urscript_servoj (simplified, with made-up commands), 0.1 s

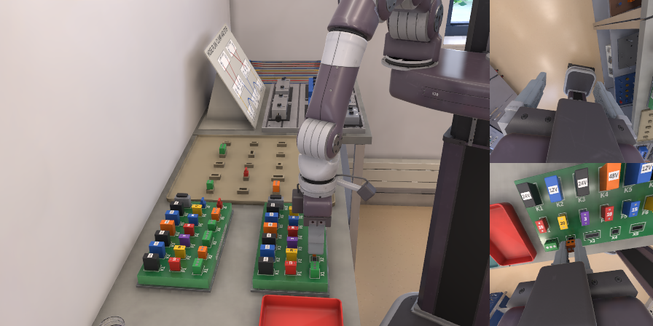R joints -1 56 21 71 0 32 62, 529 -178 68, 0 0 -100, -87 -49 0, 16. L joints 1 36 24 76 0 43 -1, 523 196 193, 0 0 -100, 0 -100 0, 94. Torso joints 831. Base. Camera 1205 176 644, -70 -54 -46, -59 81 -4
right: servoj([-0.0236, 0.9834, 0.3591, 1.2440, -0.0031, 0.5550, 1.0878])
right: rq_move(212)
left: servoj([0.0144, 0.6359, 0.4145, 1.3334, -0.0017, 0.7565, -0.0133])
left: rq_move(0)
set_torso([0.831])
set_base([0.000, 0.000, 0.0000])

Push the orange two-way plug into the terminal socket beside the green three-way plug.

right: servoj([-0.0246, 0.9926, 0.3616, 1.2378, -0.0013, 0.5461, 1.0879])
right: rq_move(255)
left: servoj([0.0147, 0.6367, 0.4140, 1.3325, -0.0011, 0.7576, -0.0140])
set_base([0.000, 0.000, -0.0001])
